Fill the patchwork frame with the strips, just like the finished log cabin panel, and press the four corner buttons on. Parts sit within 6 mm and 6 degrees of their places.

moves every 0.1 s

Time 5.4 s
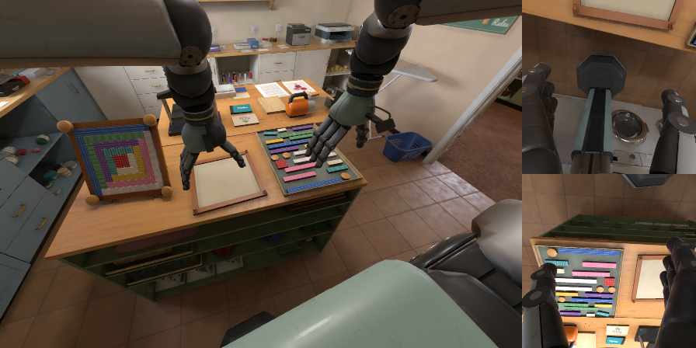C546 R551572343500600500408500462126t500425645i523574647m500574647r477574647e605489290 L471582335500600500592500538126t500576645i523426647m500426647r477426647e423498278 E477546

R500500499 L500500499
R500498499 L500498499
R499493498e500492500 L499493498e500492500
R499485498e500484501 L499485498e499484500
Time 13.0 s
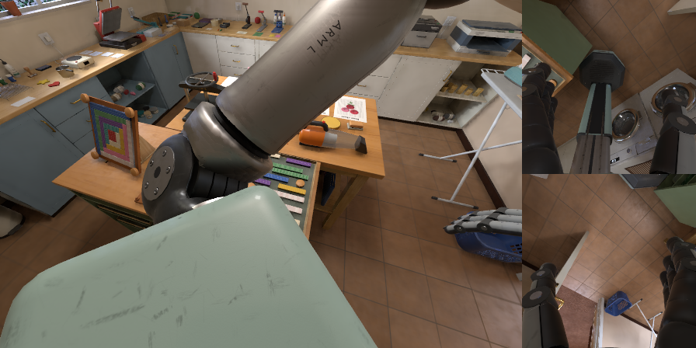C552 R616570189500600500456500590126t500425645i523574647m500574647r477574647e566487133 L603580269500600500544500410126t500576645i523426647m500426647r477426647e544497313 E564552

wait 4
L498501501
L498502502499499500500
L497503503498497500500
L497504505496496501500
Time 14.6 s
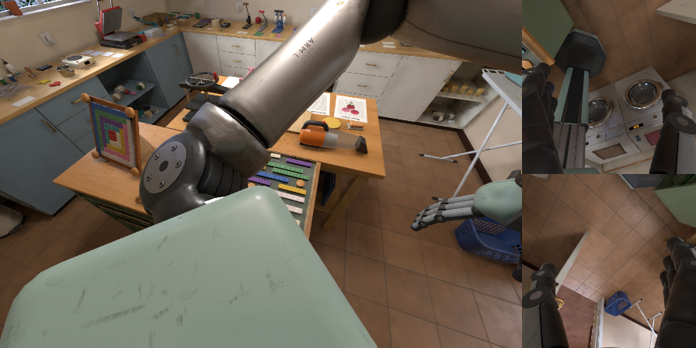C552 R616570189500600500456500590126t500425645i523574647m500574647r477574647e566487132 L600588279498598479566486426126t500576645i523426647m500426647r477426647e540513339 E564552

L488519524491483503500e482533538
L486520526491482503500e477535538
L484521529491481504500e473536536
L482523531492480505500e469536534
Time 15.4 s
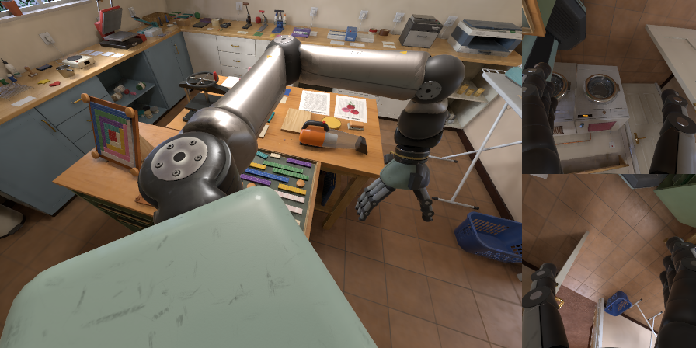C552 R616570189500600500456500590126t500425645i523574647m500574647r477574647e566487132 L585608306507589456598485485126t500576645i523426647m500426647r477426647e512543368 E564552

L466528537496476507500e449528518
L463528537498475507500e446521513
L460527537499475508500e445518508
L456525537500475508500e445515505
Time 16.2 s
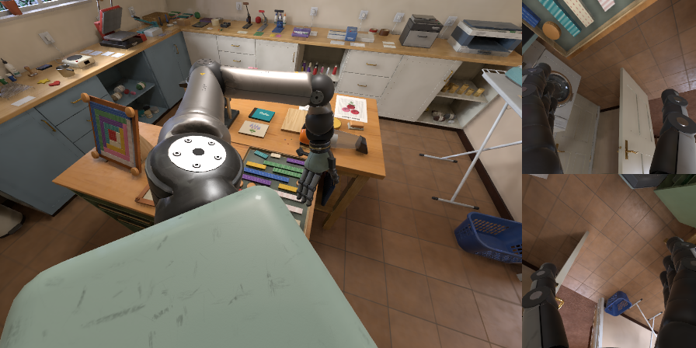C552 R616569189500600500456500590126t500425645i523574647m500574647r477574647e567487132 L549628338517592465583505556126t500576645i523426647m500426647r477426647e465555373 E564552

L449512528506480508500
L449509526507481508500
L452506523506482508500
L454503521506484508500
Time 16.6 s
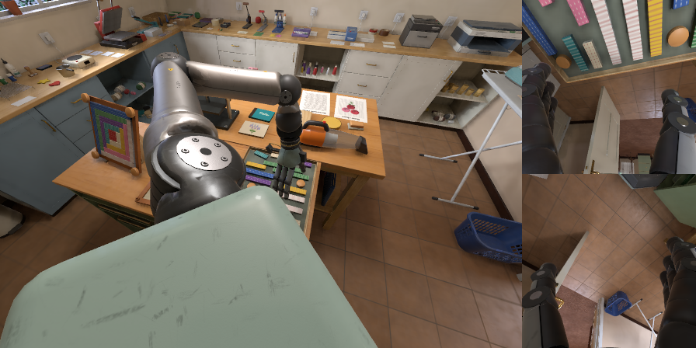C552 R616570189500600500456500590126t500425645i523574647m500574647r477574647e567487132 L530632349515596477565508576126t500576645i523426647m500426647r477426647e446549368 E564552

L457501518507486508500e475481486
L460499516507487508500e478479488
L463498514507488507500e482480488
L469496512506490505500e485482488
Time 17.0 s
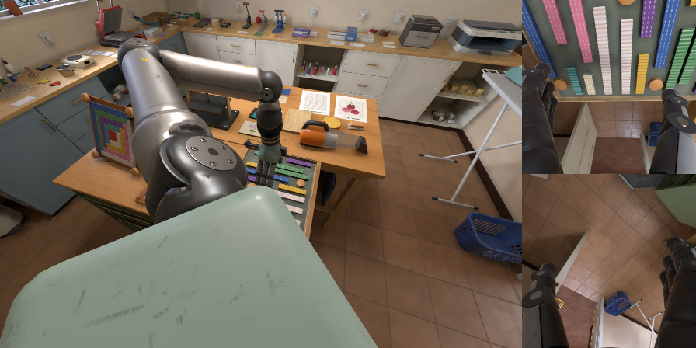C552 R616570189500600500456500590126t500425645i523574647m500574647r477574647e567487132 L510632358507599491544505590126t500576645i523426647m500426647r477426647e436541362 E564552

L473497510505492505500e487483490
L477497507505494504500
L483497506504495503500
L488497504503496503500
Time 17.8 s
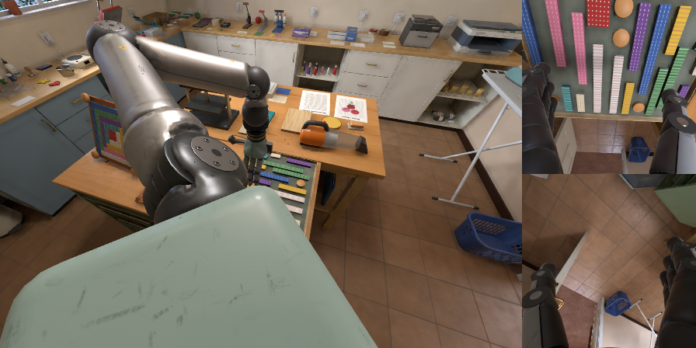C552 R616569189500600500456500590126t500425645i523574647m500574647r477574647e567487132 L498630363500600500533500595126t500576645i523426647m500426647r477426647e430533357 E564552

hold
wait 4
L503507496t500498500i500502500m500502500r500502500
L507513493t500494500i500506500m500506500r500506500
L509515493t500491500i500509500m500509500r500509500
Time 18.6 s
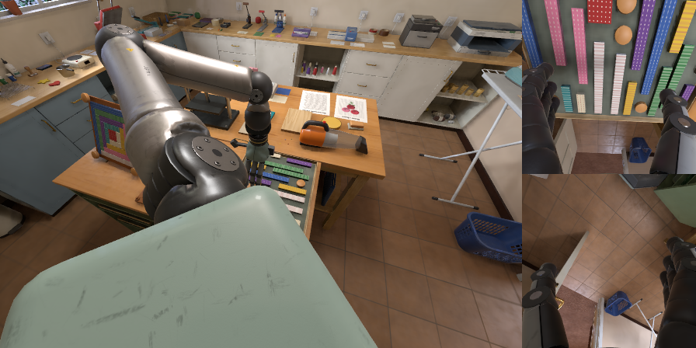C552 R616569189500600500456500590126t500425645i523574647m500574647r477574647e567487132 L500633361500600499533500595124t500572645i523430647m500430647r477430647e432535359 E564552

L509514493500499500500t500490500i500510500m500510500r500510500
L509514493t500490500i500510500m500510500r500510500
L508514492t500492500i500510500m500510500r500510500
L508514492499500500500t500493500i500511500m500511500r500511500
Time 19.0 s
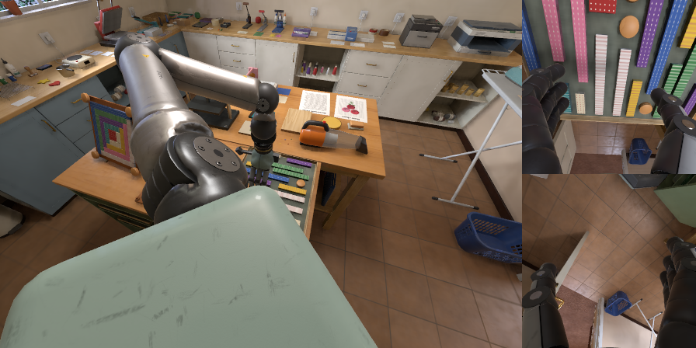C552 R616569189500600500456500590126t500425645i523574647m500574647r477574647e567487132 L504639358500600499532501595100t500561646i523443647m500443647r477443647e437540363 E564552

L508514493t500494500i500511500m500511500r500511500
L507514493t500494500i500511500m500511500r500511500
L507514493t500493500i500511500m500511500r500511500
L507514493500499501500t500492499i500511500m500511500r500511500
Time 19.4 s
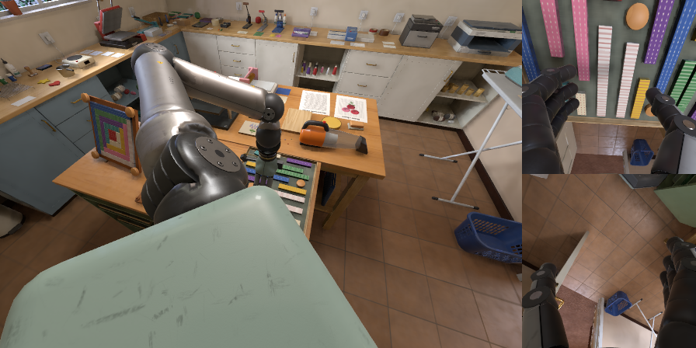C552 R616569189500600500456500590126t500425645i523574647m500574647r477574647e567487132 L508645355500600498532502595080t500554646i523456647m500456647r477456647e441545366 E564552

L508515494t500491499i500512500m500512500r500512500
L508515494t500490500i500512500m500512500r500512500
L507514494t500490500i500512500m500512500r500512500
L507514494499500500500t500490500i500511500m500511500r500511500
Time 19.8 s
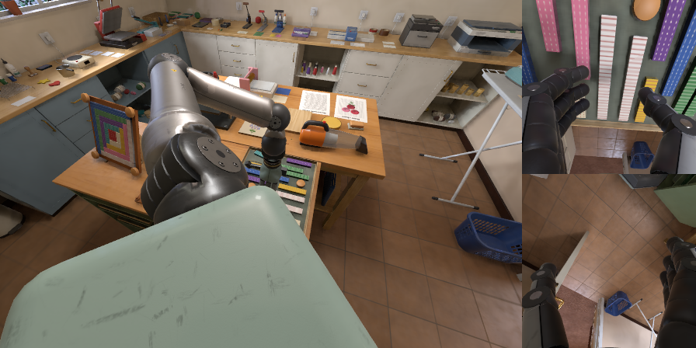C552 R616569189500600500456500590126t500425645i523574647m500574647r477574647e567487132 L511651353499600498531502595056t500544645i523470647m500470647r477470647e446550368 E564552

L507515494t500490500i500506500m500506500r500506500
L507516493t500490500i500505500m500505500r500505500
L507516494t500489500i500502500m500502500r500502500
L507517494t500488500
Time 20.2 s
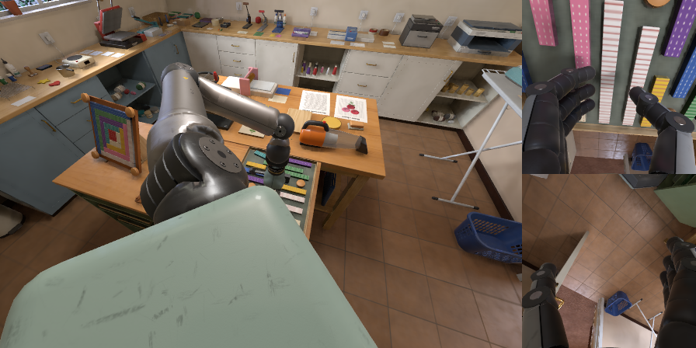C552 R616569189500600500456500590126t500425645i523574647m500574647r477574647e567487132 L514657351499600497531503595041t500535645i523475647m500475647r477475647e451556370 E564552

L507517494t500494499i500504499m500504499r500504499
L506516494t500499500i500501500m500501500r500501500
L504515494499499500500t500498500
L502509497t500497500i500499500m500499500r500499500
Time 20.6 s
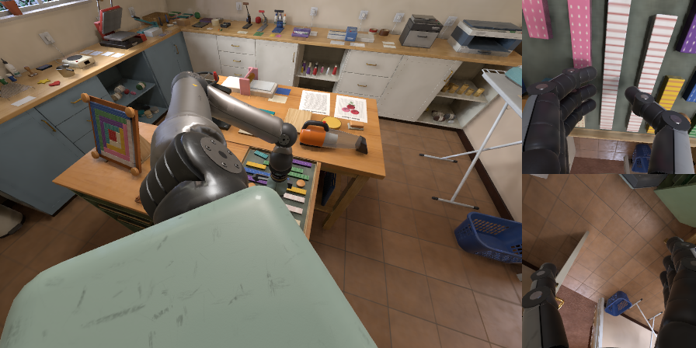C552 R616569189500600500456500590126t500425645i523574647m500574647r477574647e567487132 L517664348498600496530504595034t500528645i523477647m500477647r477477647e455561370 E564552

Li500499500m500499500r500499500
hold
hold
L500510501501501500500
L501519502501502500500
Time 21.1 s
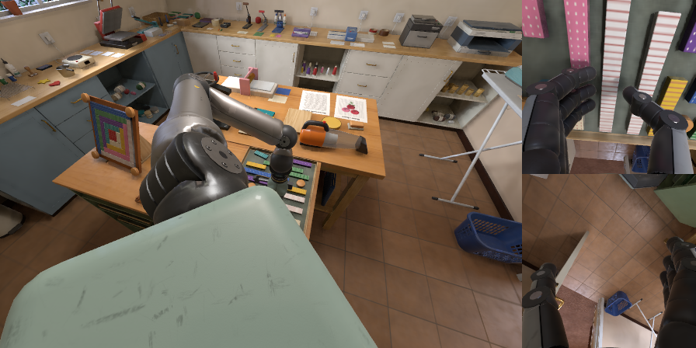C552 R616569189500600500456500590126t500425645i523574647m500574647r477574647e567487133 L518667348498600497531503595032t500526645i523476647m500476647r477476647e456563371 E564552

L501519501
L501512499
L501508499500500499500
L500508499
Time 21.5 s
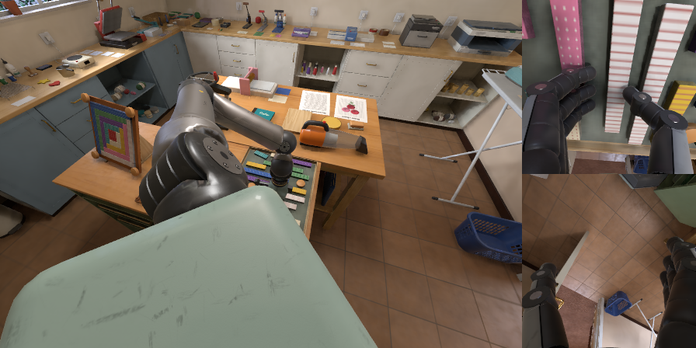C552 R616569189500600500456500590126t500425645i523574647m500574647r477574647e567487132 L518672349499600497532503595032t500526645i523476647m500476647r477476647e457566370 E564552

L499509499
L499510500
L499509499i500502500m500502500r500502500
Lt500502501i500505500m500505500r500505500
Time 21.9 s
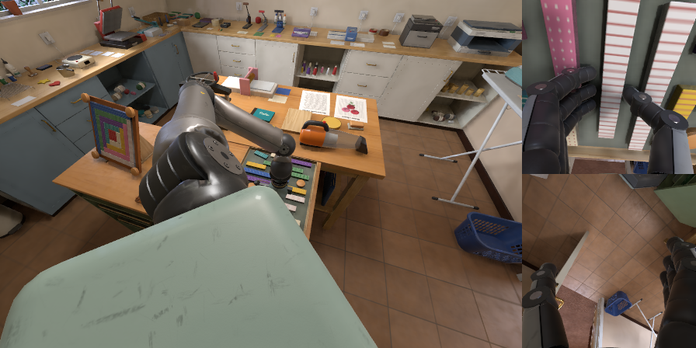C552 R616570189500600500456500590126t500425645i523574647m500574647r477574647e567487132 L518675349499600497532503595031t500525645i523477647m500477647r477477647e458567370 E564552

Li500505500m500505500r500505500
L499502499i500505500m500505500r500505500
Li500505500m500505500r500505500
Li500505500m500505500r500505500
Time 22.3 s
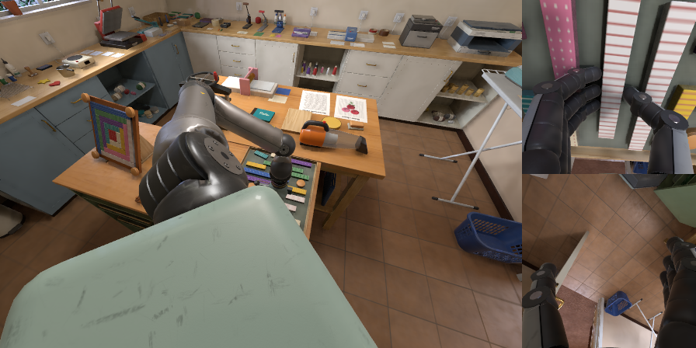C552 R616569189500600500456500590126t500425645i523574647m500574647r477574647e567487133 L518675349499600497532503595025t500526645i523483647m500483647r477483647e458567370 E564552

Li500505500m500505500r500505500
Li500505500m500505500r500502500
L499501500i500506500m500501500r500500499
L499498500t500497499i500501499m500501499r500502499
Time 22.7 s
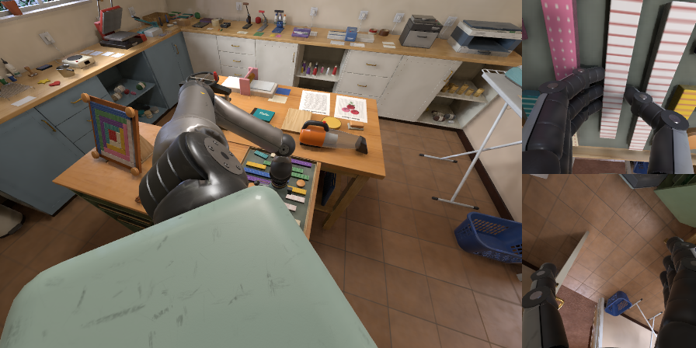C552 R616569189500600500456500590126t500425645i523574647m500574647r477574647e567487133 L518675349499600497532503595023t500527645i523487647m500486647r477485647e458567370 E564552

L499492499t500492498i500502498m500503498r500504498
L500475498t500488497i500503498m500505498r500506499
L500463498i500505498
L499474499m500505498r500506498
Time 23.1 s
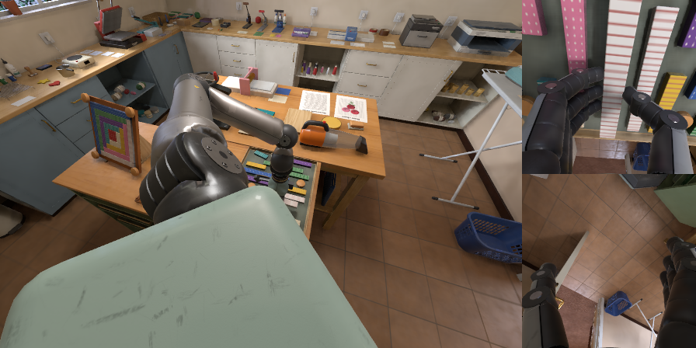C552 R616569189500600500456500590126t500425645i523574647m500574647r477574647e567487132 L518663348500600497532503595021t500525645i523486647m500486647r477486647e456563370 E564552

L499491499m500506498
hold
hold
L474498511498499501500
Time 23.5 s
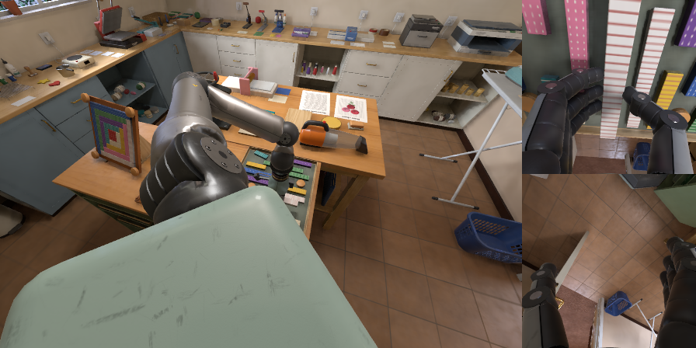C552 R616569189500600500456500590126t500425645i523574647m500574647r477574647e566487132 L517663348499600496532504595021t500525645i523486647m500486646r477486646e455562370 E564552

L449495522496499502500
L436495523496499501500
L433498517496499501500
L432498511495499501500e468455478
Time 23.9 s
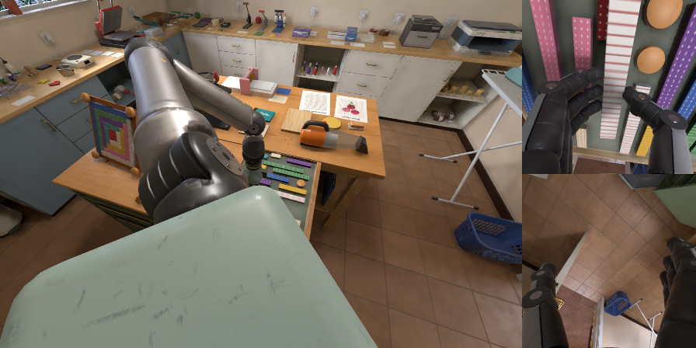C552 R616569189500600500456500590126t500425645i523574647m500574647r477574647e567487132 L490661358497599490530510595021t500525645i523486646m500486646r477486646e440542365 E564552

L433497505495499501500
L431497501496499501500
L430499499496499502500
L430501500496498502500
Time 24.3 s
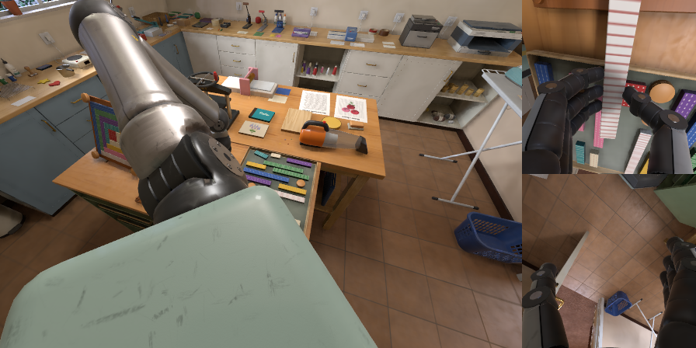C552 R616569189500600500456500590126t500425645i523574647m500574647r477574647e567487133 L460660359495598484528517594021t500525645i523486646m500486646r477486646e431525355 E564552

L433502502495498501500
L435501505495499501500e493490490
L435501507496499502500
L436502509496499502500
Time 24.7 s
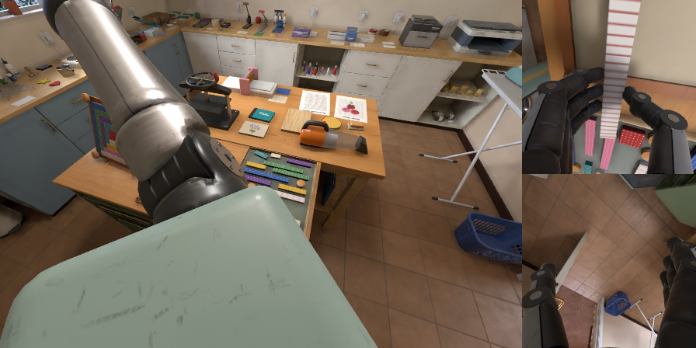C552 R616570189500600500456500590126t500425645i523574647m500574647r477574647e567487132 L435660361494597477526523594021t500525645i523486646m500486646r477486646e428520351 E564552

L435502509496499502500
L435503510496499501500
L439504509496499501500
L462503505
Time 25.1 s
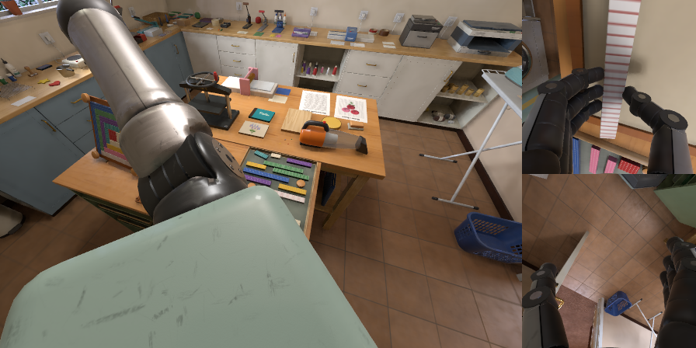C552 R616570189500600500456500590126t500425645i523574647m500574647r477574647e567487132 L405661365492595470524531592021t500525645i523486646m500486646r477486646e429523353 E564552

L487502501
L500501499500500501500
hold
hold
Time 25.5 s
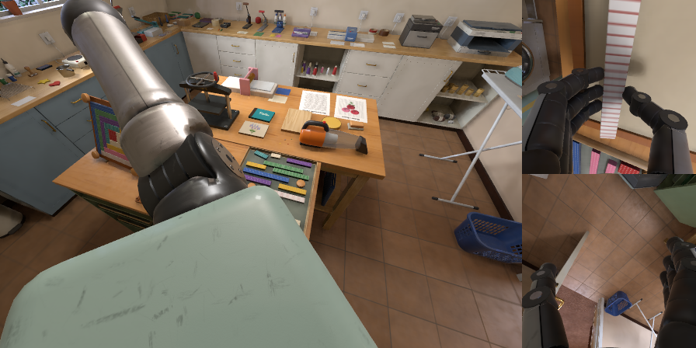C552 R616570189500600500456500590126t500425645i523574647m500574647r477574647e567487132 L404662365492595470524531592021t500525645i523486646m500486646r477486646e429525354 E564552

hold
hold
L509504488500499500500
L518509476
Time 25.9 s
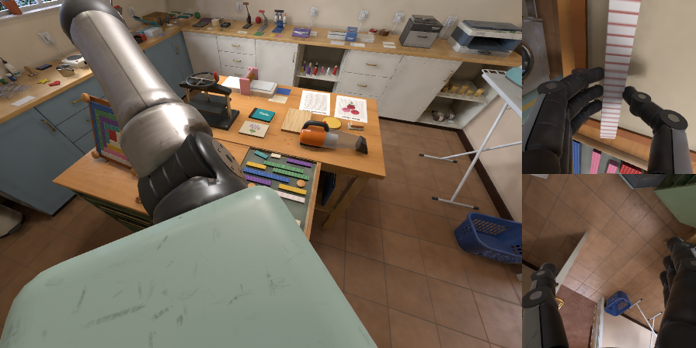C552 R616569189500600500456500590126t500425645i523574647m500574647r477574647e567487132 L407663362492595470523531592021t500525645i523486646m500486646r477486646e429524353 E564552

L515517469e496503498
L507523468e495511500
L503521479500499500500e498513503
L501514492
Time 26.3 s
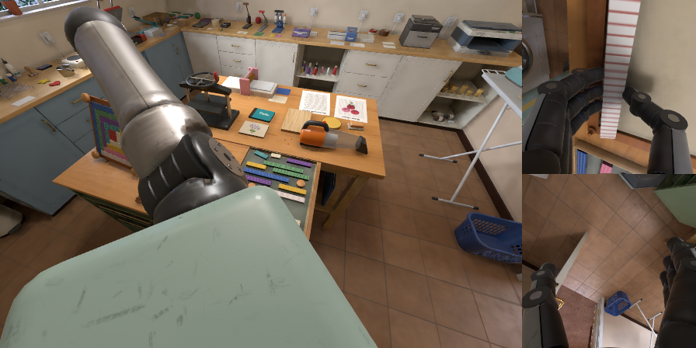C552 R616569189500600500456500590126t500425645i523574647m500574647r477574647e567487132 L410671352492595470522531592021t500525645i523486646m500486646r477486646e428528354 E564552

L502508499
L503504499
L504502498
L505502498
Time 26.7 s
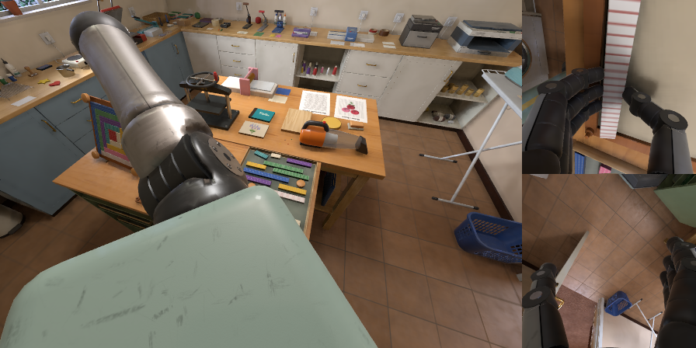C552 R616570189500600500456500590126t500425645i523574647m500574647r477574647e567487132 L411672352492595470522531593021t500525645i523486646m500486646r477486646e428529355 E564552

L504502498
L504502498t500492498i500504499m500503499r500504499
L504501498t500497500i500501500m500501500r500501500
Lt500501500i500499500m500499500r500499500
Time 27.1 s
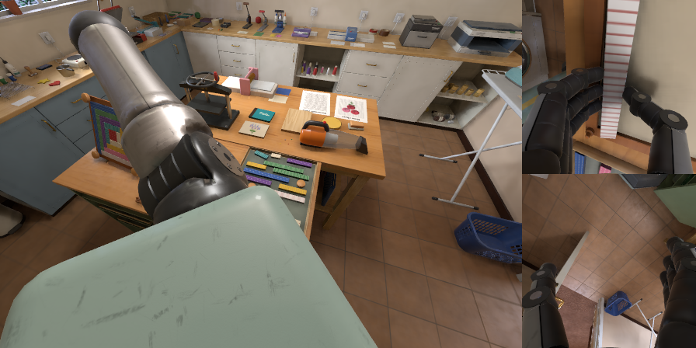C552 R616570189500600500456500590126t500425645i523574647m500574647r477574647e567487132 L412672351492595470522531593022t500525645i523486647m500485647r477486647e428529354 E564552

L503501499
L503500500t500501500m500499500r500499500
L501498500t500502500i500499500r500499500
L499497500t500504500i500497500m500497500r500497500
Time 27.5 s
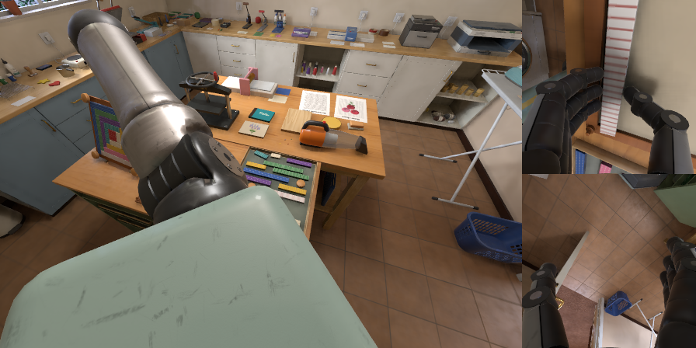C552 R616570189500600500456500590126t500425645i523574647m500574647r477574647e567487132 L412671351492595470522531592024t500527645i523485647m500484647r477484647e428529354 E564552

L492498501500501500500t500505500i500496500m500496500r500496500
L486500500500501499500t500503500i500493500m500493500r500493500
L489502498500501499500t500501500i500493500m500493500r500493500
L496502496t500498500
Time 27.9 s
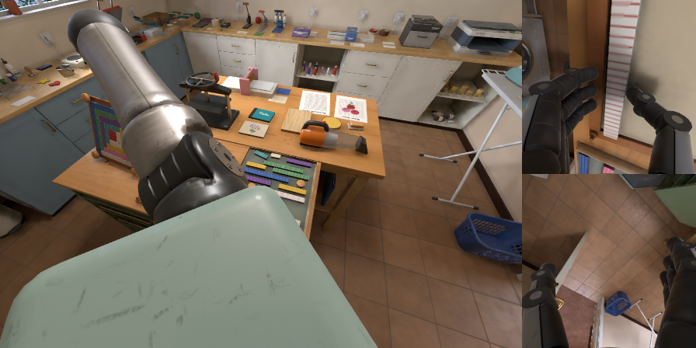C552 R616569189500600500456500590126t500425645i523574647m500574647r477574647e567487132 L408671351492595470524531592035t500530645i523477647m500477647r477477647e428529354 E564552

L499501495
L499500495t500497500
hold
hold
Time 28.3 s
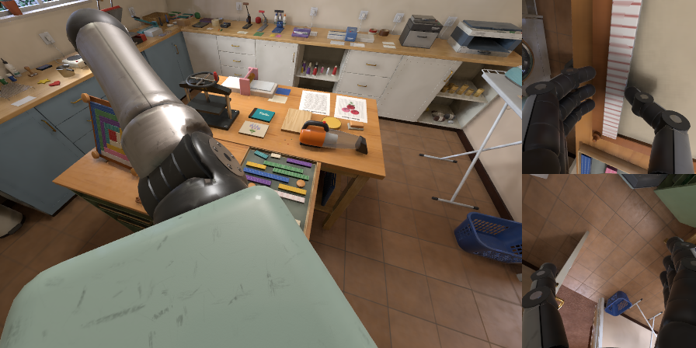C552 R616570189500600500456500590126t500425645i523574647m500574647r477574647e567487132 L408671350492595470524531592035t500528645i523476647m500476647r477476647e428529354 E564552

L500501499
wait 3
L500500502
L500498505t500498500
L500491504t500499500
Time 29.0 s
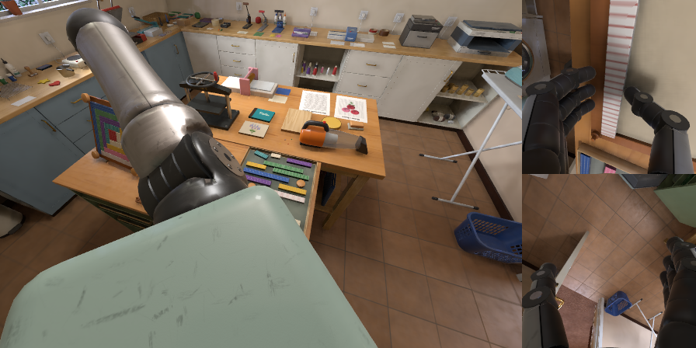C552 R616570189500600500456500590126t500425645i523574647m500574647r477574647e567487132 L408671351492595470524531592034t500527645i523476647m500476647r477475647e428528354 E564552

L500485501501500500500t500499500
L499481496507500498500
L498481494512500497500
L498488494509500498500
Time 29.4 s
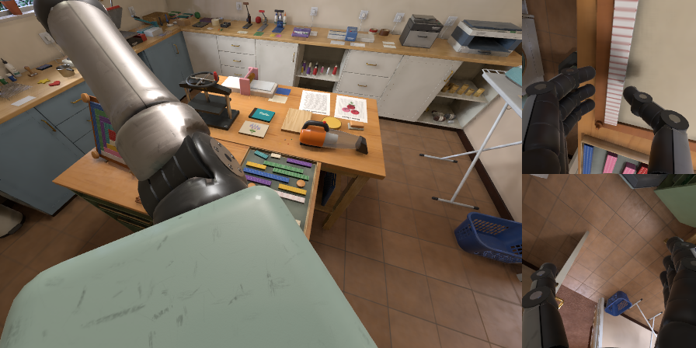C552 R616570189500600500456500590126t500425645i523574647m500574647r477574647e567487132 L408663350494598479524522595033t500527645i523476647m500476647r477475647e425519348 E564552

hold
hold
L500501501
L504501500i500501500m500501500
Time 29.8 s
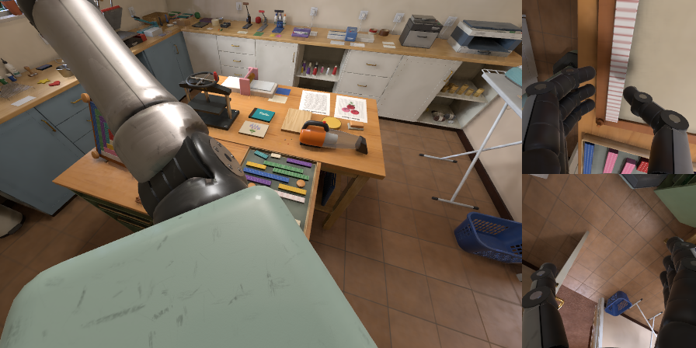C552 R616570189500600500456500590126t500425645i523574647m500574647r477574647e567487132 L408662350495598482524519595033t500527645i523476647m500476647r477475647e424517346 E564552

L525500502501500499500t500499500r500501500e499499498
L549500505502501499500e502497500
L560499506502501500500e504498503
L561499506502501500500
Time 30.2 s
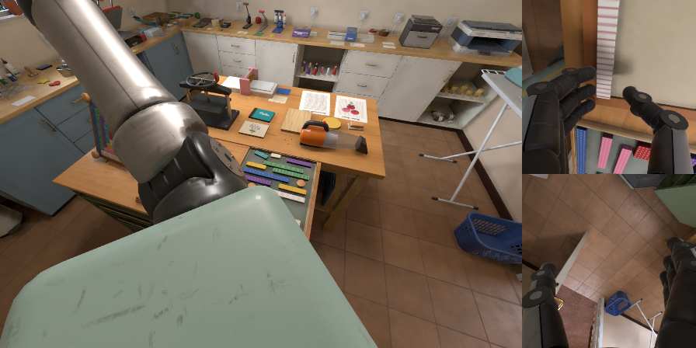C552 R616569189500600500456500590126t500425645i523574647m500574647r477574647e567487133 L422662352496599484525517595032t500526645i523476647m500476647r477476647e425516347 E564552

L560500508502501499500
L558502509502501499500
L559502511502501499500
L559501511502501499500e506520514
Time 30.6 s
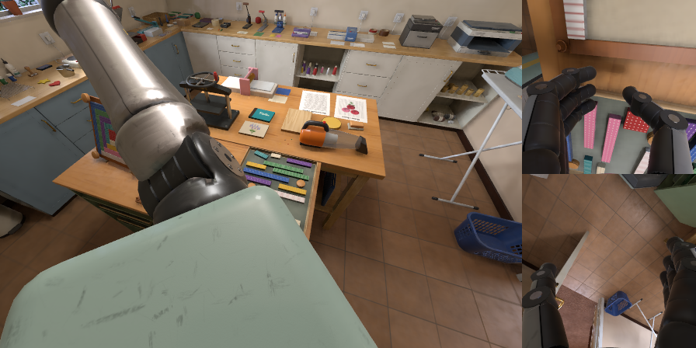C552 R616570189500600500456500590126t500425645i523574647m500574647r477574647e567487132 L448661355496599487527514595032t500526645i523476647m500476647r477476647e428520352 E564552

L560502509502501499500e508524516
L560503506503501499500e511528518
L559504503
L559503503502501499500
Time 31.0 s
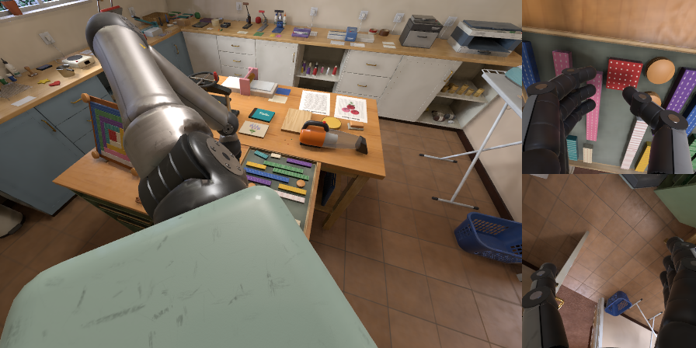C552 R616570189500600500456500590126t500425645i523574647m500574647r477574647e567487132 L474662358497599490528510595032t500526645i523476647m500476647r477476647e433532359 E564552

L559504502502501499500
L560505501503501500500
L559505500503501500500
L559504499502501499500
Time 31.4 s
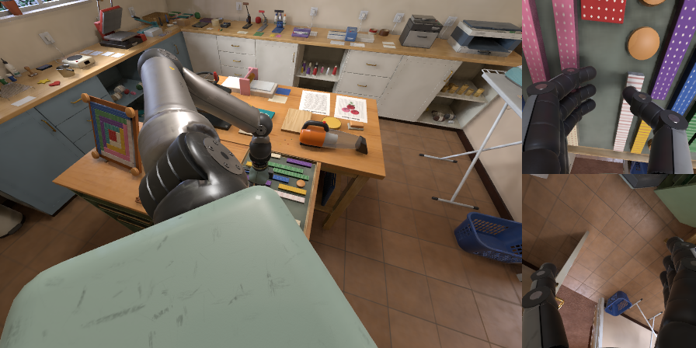C552 R616570189500600500456500590126t500425645i523574647m500574647r477574647e567487132 L503664359498600494530507595032t500526645i523476647m500476647r477476647e445550367 E564552

L558503502502501499500
L554503504503501499500
L534502502
L512501500
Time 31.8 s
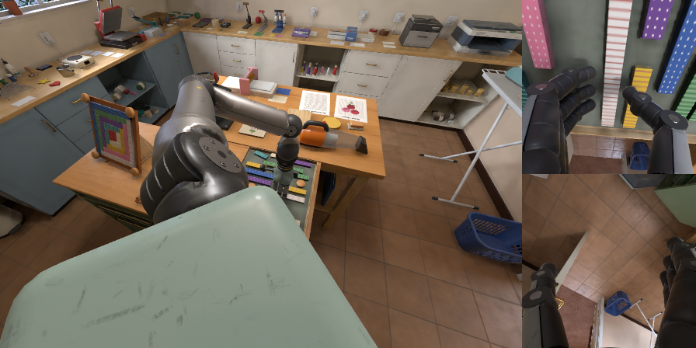C552 R616570189500600500456500590126t500425645i523574647m500574647r477574647e566487132 L524665360499600496531504595032t500526645i523476647m500476647r477476647e459564371 E564552

hold
hold
hold
hold
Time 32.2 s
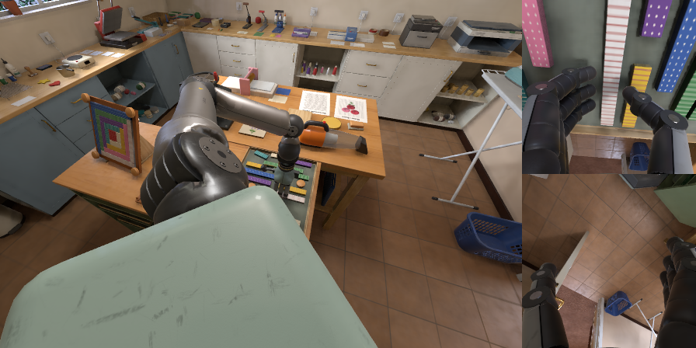C552 R616570189500600500456500590126t500425645i523574647m500574647r477574647e567487132 L525665360499600497531503595032t500526645i523476647m500476647r477476647e459565371 E564552

L500510499
L500518499
L500518499
L500513500
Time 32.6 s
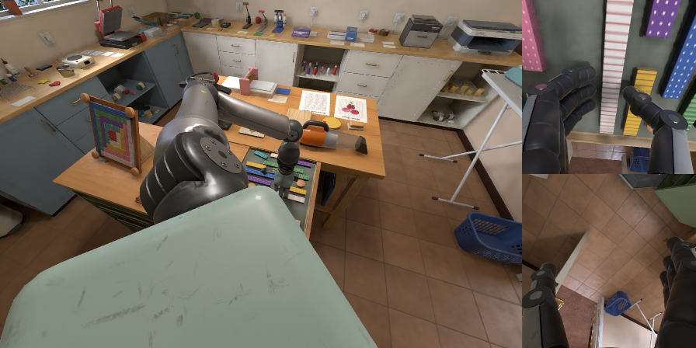C552 R616570189500600500456500590126t500425645i523574647m500574647r477574647e567487132 L525670360499600496531504595032t500526645i523476647m500476647r477476647e461567371 E564552

L500509500500501500500
L500508499
L500509499
L499509500
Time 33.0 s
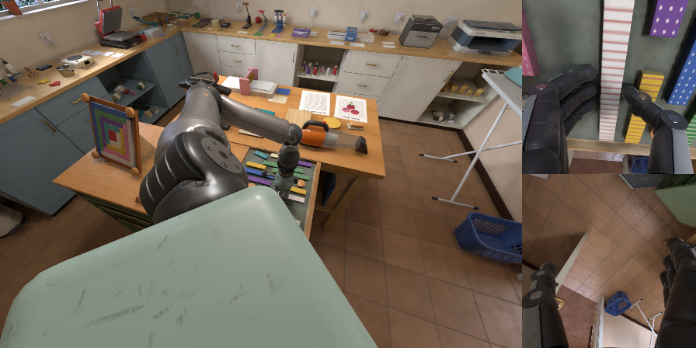C552 R616570189500600500456500590126t500425645i523574647m500574647r477574647e567487132 L525674360499600496532504595032t500526645i523476647m500476647r477476647e462569371 E564552

hold
hold
hold
Lt500497501i500504500m500504500r500504500
Lt500496501i500506500m500505500r500505500
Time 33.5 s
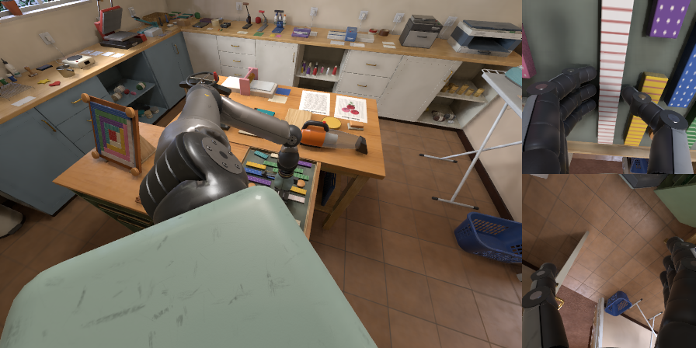C552 R616570189500600500456500590126t500425645i523574647m500574647r477574647e567487132 L526675361499600497532503595031t500525645i523477647m500477647r477476647e462569371 E564552

Lt500496500m500506500r500505500
Lt500495500i500506500m500506500r500505500
Lt500494500i500506500m500506500r500505500
L498503498t500499500i500506500m500501500r500505500
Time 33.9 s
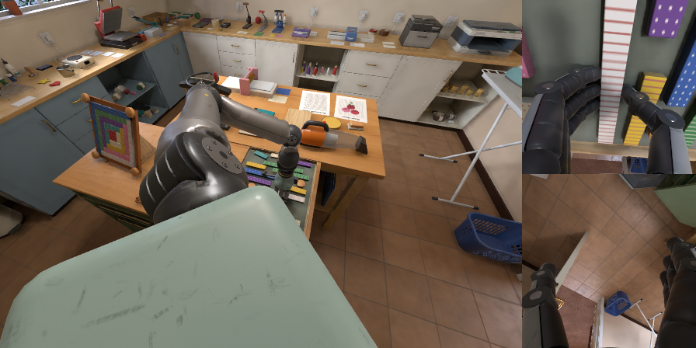C552 R616570189500600500456500590126t500425645i523574647m500574647r477574647e567487132 L526675361499600497532503595023t500523646i523483647m500483647r477482647e462569371 E564552

L498501498t500497499i500502499m500502499r500501499
L499498498t500493497i500503498m500504498r500502498
L499486498t500487496i500504498m500505498r500503498
L498469499t500487495i500506498m500506498r500505498
